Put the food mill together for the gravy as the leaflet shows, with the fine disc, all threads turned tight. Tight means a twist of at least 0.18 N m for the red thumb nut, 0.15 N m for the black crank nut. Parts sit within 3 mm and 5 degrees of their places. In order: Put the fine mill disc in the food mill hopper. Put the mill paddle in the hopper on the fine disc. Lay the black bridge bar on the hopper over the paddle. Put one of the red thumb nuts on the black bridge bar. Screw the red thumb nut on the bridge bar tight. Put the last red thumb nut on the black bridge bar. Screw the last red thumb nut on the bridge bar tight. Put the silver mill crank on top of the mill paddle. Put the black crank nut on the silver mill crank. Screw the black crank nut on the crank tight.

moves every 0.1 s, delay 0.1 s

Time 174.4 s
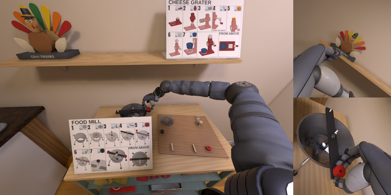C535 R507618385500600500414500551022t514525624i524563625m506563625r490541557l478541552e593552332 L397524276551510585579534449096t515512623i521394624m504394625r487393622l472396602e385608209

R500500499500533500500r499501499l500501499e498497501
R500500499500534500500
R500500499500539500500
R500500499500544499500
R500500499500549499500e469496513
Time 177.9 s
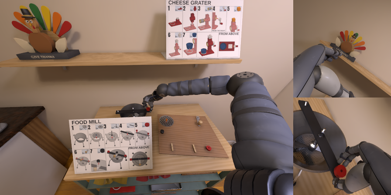C535 R507618385500600499432501573034t515522625i524571625m506571625r490540566l479539559e590542332 L397524276551510585579534449096t515512623i521394624m504394625r487393622l472396602e385608209

R500499501501469501500e506527501
R500500501500468501500e504536502
R502501500500467500500
R501500500500464500500
R499500500500459500500
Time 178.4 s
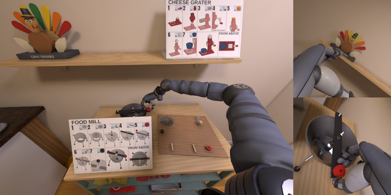C535 R507618385500600500403500522034t515522625i524571625m506571625r490540566l479539559e591554333 L397524276551510585579534449096t515512623i521394624m504394625r487393622l472396602e384608209

R499500499500454500500
R499500499501448500500
R500501500501444500500
R500501500500443500500e430502514
R500500500500445499500t500505500i500497500m500496500
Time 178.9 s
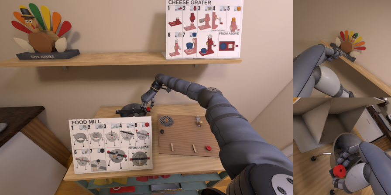C535 R507618385499600500423499436034t515522625i524571625m506571625r490540566l479539559e571562340 L397524276551510585579534449096t515512623i521394624m504394625r487393622l472396602e385608209

R499498500501463499500t500507500i500495500m500495500
Rm500495500
R502499499t500501499i500495500m500495500
R503499499500500499500i500495500m500495500
R501500500t500501499i500495500m500495500
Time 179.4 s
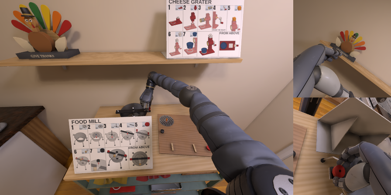C535 R507617385499600500457499410025t515525625i524565625m506565625r490540566l479539559e551562342 L397523276551510585579534449096t515512623i521394624m504394625r487393622l472396602e384607209

Ri499500500m500499500
Rt501507499i499498499m500498499
Rt501512498i499496499m500497498r500500497l500500498
Rt501515496i499494498m500495497
R500500500500502500500r500500497l501500497
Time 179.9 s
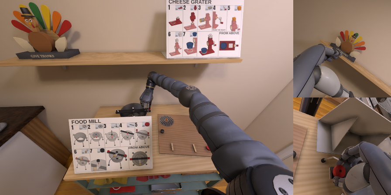C535 R507617385500600500457500410022t515526624i524564625m506563625r490540564l479539558e550562342 L397523276551510585579534449096t515512623i521394624m504394625r487393622l472396602e384607209

R500500500501521500500t501514497i499493498m500493498r500500497
R500500500501543500500r500500497l501501498e561497497
R501499500500555500500t500513497m500494498l500500498
R501500500499557501500m500495498r500500497l500500498
R501500500500554501500e555493485
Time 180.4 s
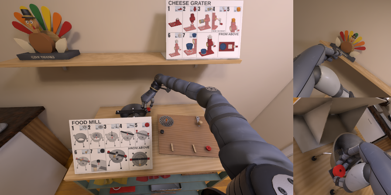C535 R507618385501600500412501452021t514527624i524564625m506563625r490540560l479540555e570562340 L397524276551510585579534449096t515512623i521394624m504394625r487393622l472396602e385608209

R500500500500550500500t503513497m500494498r500501497l500501498
R500500500500545500500e532483487 Le499500500
R500499500500539501500
R500500499501535501500r500501499l500501498e511479494
R500500499501533500500
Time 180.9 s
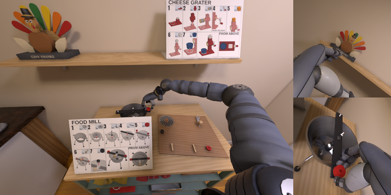C535 R507618385500600499406500534021t513527624i524563625m506563625r490541557l479541552e591555333 L397524276551510585579534449096t515512623i521394624m504394625r487393622l472396602e385608209

R500500499500533499500
R500500499500533499500t504513497m499493497r499501499e499495500
R500500499500533499500
R500500500500536499500
R499500500500541499500
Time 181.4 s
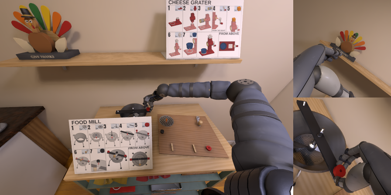C535 R507618385499600499443500582021t513527624i524564625m506563625r490542556l478542551e593549332 L397524276551510585579534449096t515512623i521394624m504394625r487393622l472396602e385608209

R499500500500546499500
R499500500500551499500e463498515
R499500501501555498500
R499500501501557498500e448500515
R499500501500558498500
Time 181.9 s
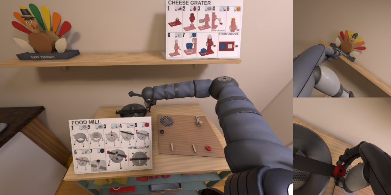C535 R507618385499600500530501596021t514527624i524564625m505563625r490542556l478542551e578549338 L397524276551510585579534449096t515512623i521394624m504394625r487393622l472396602e385608209

R499500501500558499500
R499500501500558499500e449511506
R499500500499558498500e448502502
R499500500499552498500t503509498i499495499m500496499r500501500e453492498
R499500501500533499500t501503500i500499500m500499500r500501500
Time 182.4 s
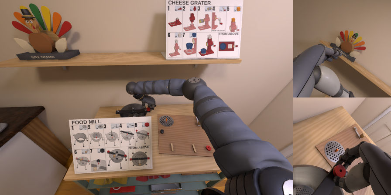C535 R507618385499600500598501521021t514527624i524564625m505563625r490542556l478542551e552552342 L397524276551510585579534449096t515512623i521394624m504394625r487393622l472396602e385608209

R499499501500514500500t500499500i500501500m500501500r500499500
Rt500497500i500502500m500502500r500499500
Rt500496500i500503500m500503500
Rt500495500i500504500m500505500
Rt501497500i500505500m500506500r500498503l500499501
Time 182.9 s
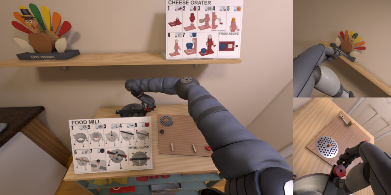C535 R507618385499600500600501500028t513524625i524567626m505566626r490542556l478542551e545551341 L397524276551510585579534449096t515512623i521394624m504394625r487393622l472396602e385608209

Rr500499506l500498505
Rt501500500m501502500l500499504
Rr500500503l501499506
Rr500500502
R500500500500495500500t501501500r500500502l501499504
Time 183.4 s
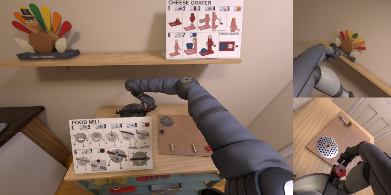C535 R507618385500600500600500500035t514522625i524571626m506571626r490540562l478540557e545551341 L397524276551510585579534449096t515512623i521394624m504394625r487393622l472396602e385608209

R500500500500474500500r500500502l500500502e515487500
R501500500500453500500r500500502
R501499499500444500500r500500502
R501499499500443500500e543485496
R501499500500443500500
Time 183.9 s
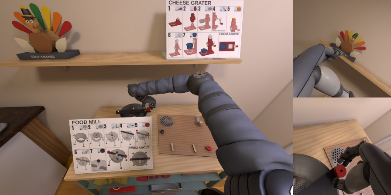C535 R507618385500600500577500564034t515522625i524571626m506571626r490540565l478539559e556545341 L397524276551510585579534449096t515512623i521394624m504394625r487393622l472396602e385608209

R500500500500443500500e550492490
R499500500500443501500
R500500500500445501500e547501486
R501499500500449501500
R500499500500454501500e529499488
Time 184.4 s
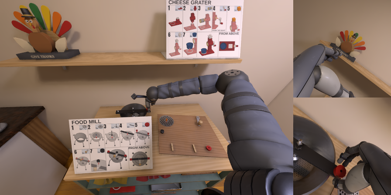C535 R507618385501600500483501599034t515522625i524571626m506571626r490540566l478539559e581542336 L397524276551510585579534449096t515512623i521394624m504394625r487393622l472396602e385608209

R500499501500459501500
R500500501500465500500e510498495
R500500501500468500500
R499499502500469501500e508517499
R500499501500469501500e509532500
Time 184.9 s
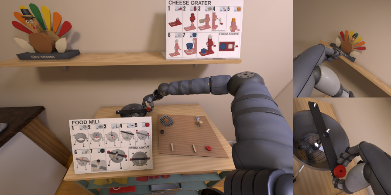C535 R507618385501600500427501568034t515522625i524571626m506571626r490540566l478539559e590542332 L397524276551510585579534449096t515512623i521394624m504394625r487393622l472396602e385608209

R501501500500468500500e505536501
R501501500500467500500
R500500500500464500500
R499499500501458500500
R499500500501453500500
